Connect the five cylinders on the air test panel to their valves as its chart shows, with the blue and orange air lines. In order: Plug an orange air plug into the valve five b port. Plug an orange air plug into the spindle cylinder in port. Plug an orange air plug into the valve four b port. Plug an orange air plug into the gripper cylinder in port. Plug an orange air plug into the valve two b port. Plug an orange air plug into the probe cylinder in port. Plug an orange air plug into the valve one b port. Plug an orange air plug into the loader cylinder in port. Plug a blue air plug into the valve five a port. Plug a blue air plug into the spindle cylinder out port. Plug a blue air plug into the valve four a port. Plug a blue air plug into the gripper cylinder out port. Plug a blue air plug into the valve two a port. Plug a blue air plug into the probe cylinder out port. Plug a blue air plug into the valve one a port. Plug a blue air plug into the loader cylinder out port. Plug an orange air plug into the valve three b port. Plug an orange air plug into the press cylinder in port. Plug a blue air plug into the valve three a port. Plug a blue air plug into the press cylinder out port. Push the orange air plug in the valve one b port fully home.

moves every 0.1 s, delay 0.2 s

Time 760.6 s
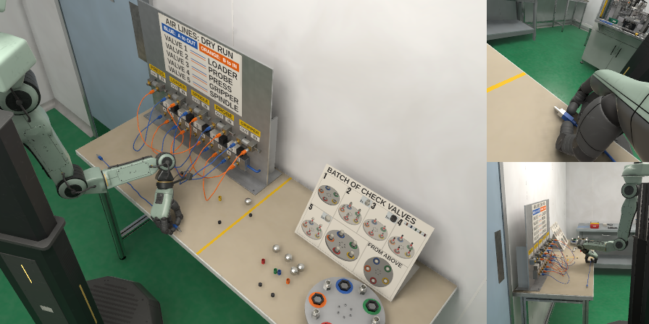C544 R437870538531594486457500410004t522539628i524572631m508552589r487548579e351807540

Rm500500498r500500499
R500499500t501504498i501496498m500500497r500500498
R500495500t500504499r500501497
R499491501m500500498
R498488503t500503500
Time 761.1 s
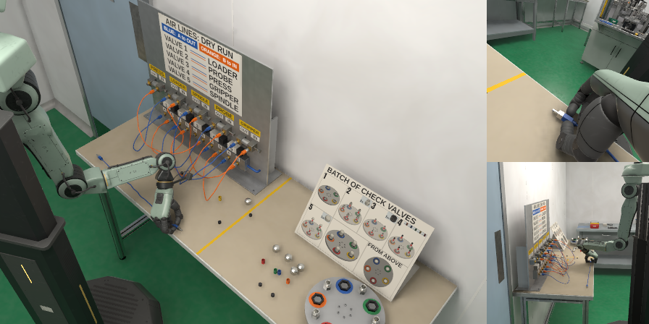C544 R437869538531594486457500410001t523541627i525569630m508552587r487549577e351807540

R497487503i500497499m500500498r500500498
R497488503t501504499i501496499m500500497r500500497
R498491502t501505498i501495498m500500496r500500497
R500495501t501506498i501494498m500500496r500500497
Rt501507497m500500496r500501497
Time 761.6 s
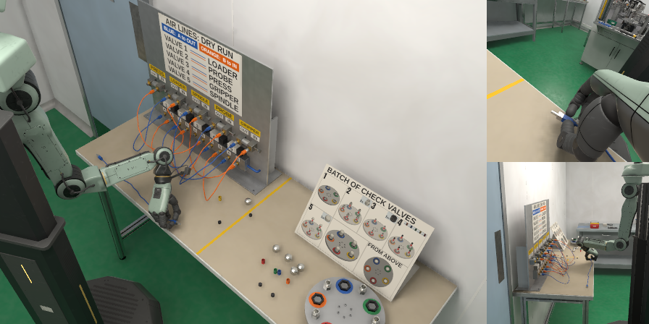C544 R435863539531594486457501410000t522541628i525568630m508552583r487549574e350807539

Rt501508497i501493497
Rt501509496i501492496m500501497r500501497
R500497502500498500500m500501497
R500492506500495500500t501509496r499501498
R501487509500492501500
